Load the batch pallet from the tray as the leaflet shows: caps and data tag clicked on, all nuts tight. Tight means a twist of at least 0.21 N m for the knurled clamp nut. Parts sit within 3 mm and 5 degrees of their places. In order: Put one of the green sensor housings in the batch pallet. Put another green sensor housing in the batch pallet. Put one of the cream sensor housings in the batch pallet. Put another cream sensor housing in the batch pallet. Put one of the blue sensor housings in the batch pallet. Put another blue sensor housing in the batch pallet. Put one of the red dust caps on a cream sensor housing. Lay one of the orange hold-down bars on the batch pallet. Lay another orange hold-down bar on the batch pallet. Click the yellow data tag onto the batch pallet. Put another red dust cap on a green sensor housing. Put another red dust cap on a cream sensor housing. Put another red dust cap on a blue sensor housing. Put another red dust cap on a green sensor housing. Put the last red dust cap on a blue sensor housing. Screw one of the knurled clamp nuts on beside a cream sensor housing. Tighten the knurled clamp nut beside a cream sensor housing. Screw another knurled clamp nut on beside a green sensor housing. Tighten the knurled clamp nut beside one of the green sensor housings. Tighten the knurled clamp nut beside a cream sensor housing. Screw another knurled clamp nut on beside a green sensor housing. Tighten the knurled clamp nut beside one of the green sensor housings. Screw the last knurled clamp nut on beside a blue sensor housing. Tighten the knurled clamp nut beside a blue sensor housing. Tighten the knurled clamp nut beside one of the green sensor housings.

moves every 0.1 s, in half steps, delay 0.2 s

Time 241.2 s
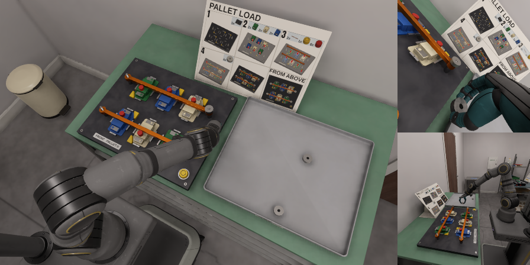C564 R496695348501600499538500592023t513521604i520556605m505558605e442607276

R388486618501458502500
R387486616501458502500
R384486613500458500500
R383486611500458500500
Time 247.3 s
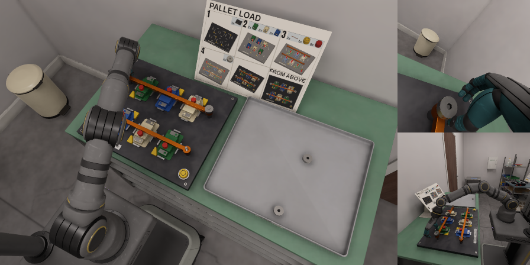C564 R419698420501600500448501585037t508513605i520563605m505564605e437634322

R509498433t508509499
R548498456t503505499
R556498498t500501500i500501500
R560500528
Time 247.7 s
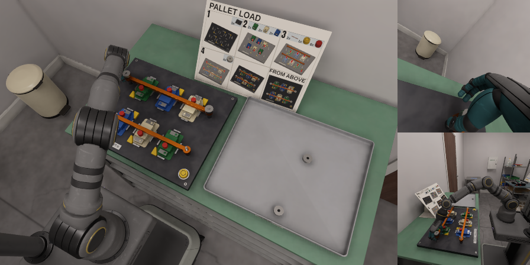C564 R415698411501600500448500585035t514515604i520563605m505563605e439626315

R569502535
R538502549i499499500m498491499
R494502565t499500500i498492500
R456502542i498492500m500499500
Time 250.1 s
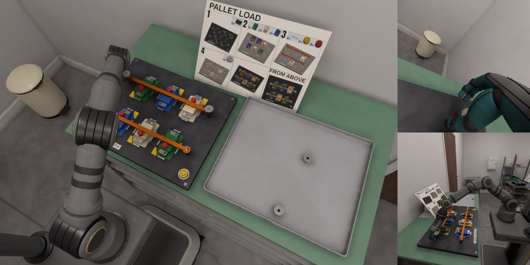C564 R415698411501600500448500585036t514515604i520563605m505564605e439626315

R568502533m498493499
R538500549m499490499
R497500570i498491500
R471500563i499492500m500499500
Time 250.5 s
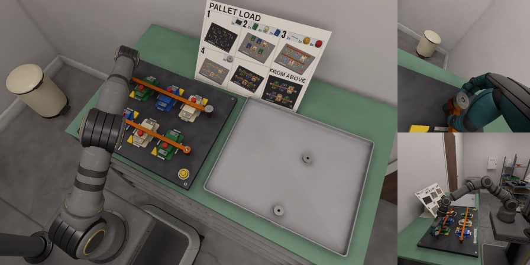C564 R424698414500600500447500585041t513516604i521572605m505565605e441632318

Ri500498500m500502500
hold
R500498500i500501500
hold
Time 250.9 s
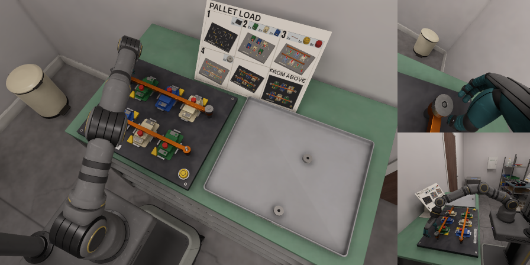C564 R421698423501600499448501585035t513515604i520562605m505563605e437639325

hold
hold
hold
R500500500
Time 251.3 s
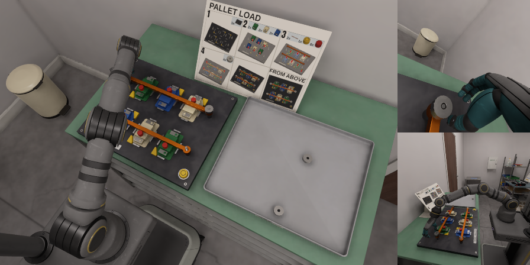C564 R421698423501600500448500585035t513515604i520563605m505564605e437639325

hold
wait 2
R486500478
R471500461
R449498456
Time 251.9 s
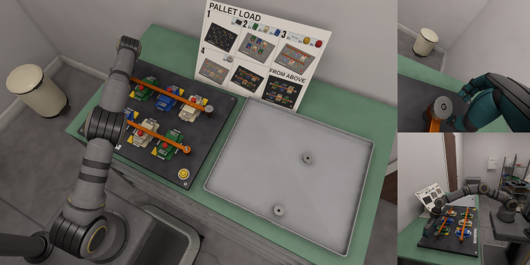C564 R420699423501600500448500585035t513515604i520563605m505564605e437639325

R441498462
R467498448t508503501
R510498433t509509500
R548500456t503504500
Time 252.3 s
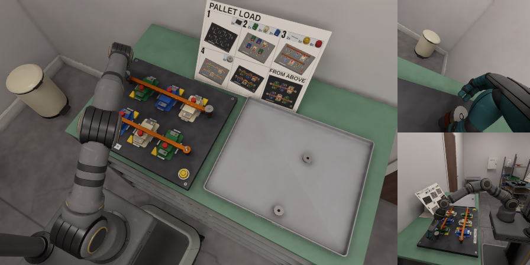C564 R412699415501600500448500585039t511511605i520563605m505564605e436630320

R556498498t500501500
R559500527
R566500534m498494499
R536500550t499500500m498491499
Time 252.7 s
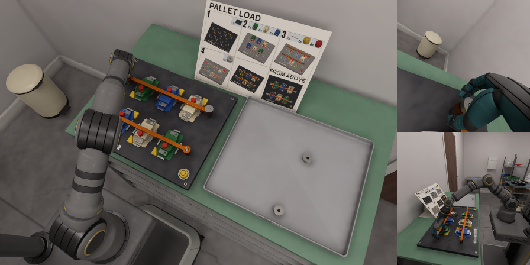C564 R419699412500600500447500585040t514515605i520565605m507571606e440628317

R497502566i498492500m499492499
R458502543i499491499m500499500
R446502501i500498500
R444496471
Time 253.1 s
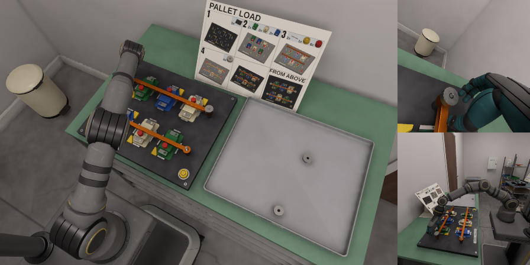C564 R421699421500600499448501585035t513515605i520563605m505562605e438637323

R442496464m500501500
R469498446t507505500i500501500
R509498433t507509500
R548500456t502504500
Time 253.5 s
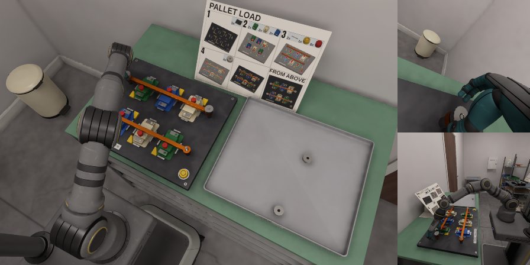C564 R412699415501600500448500585038t511512605i520563605m505563605e436630320

R554498499t500501500
R560500528m500499500
R567502536t499499500m499495499
R536502550m498491499
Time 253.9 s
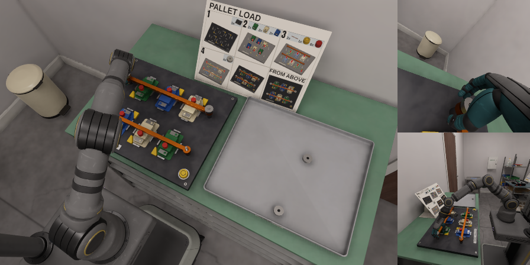C564 R419699412500600500447500585039t513516605i520565605m507571606e440628317

R495500564i498492500m499492499
R457500541i499492499m500498500
R448500500i500498500m500501500
R444498471
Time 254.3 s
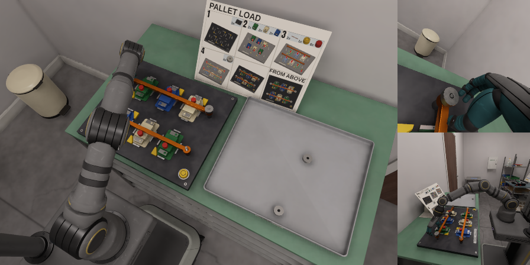C564 R421699421500600499448501585035t513515605i520563605m505562605e438637323

R441498466i500501500
R468498449t507505500
R511498434t507509500
R549498457t502504500
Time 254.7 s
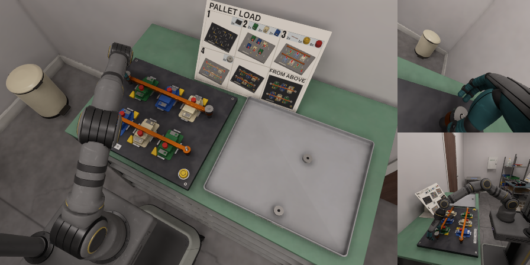C564 R412699415501600500448500585038t512512605i520563605m505563605e436630320

R556498498t500501500
R560500528t499499500m500499500
R566500534t499499500m499495499
R536502550m499491499
